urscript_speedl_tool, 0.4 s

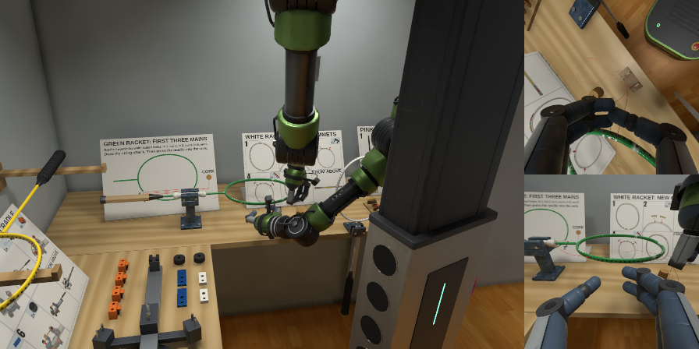R 19 651 1122, -19 24 95, 97 -10 22, 29, tips 0 -24 145, 12 22 146, -12 22 146. L 150 662 1230, 19 94 28, -54 34 -77, 0, tips 0 5 128, 12 -5 130, -12 -4 130. Base. Camera 1561, 1 42 91, 100 -3 0

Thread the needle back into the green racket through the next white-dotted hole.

speedl(in_tool([0.000, 0.000, 0.000, 0.00, 0.00, 0.00]), a=5) # right
rq_move(197) # right
set_thumb([0.000, 0.000, 0.000]) # right
set_index([0.000, 0.000, 0.000]) # right
set_middle([0.000, 0.000, 0.000]) # right
speedl(in_tool([-0.007, 0.001, -0.001, 0.00, 0.00, -0.02]), a=5) # left
rq_move(255) # left
set_thumb([0.000, 0.000, 0.000]) # left
set_index([0.000, 0.000, 0.000]) # left
set_middle([0.000, 0.000, 0.000]) # left
set_base([0.000, 0.000, 0.000])
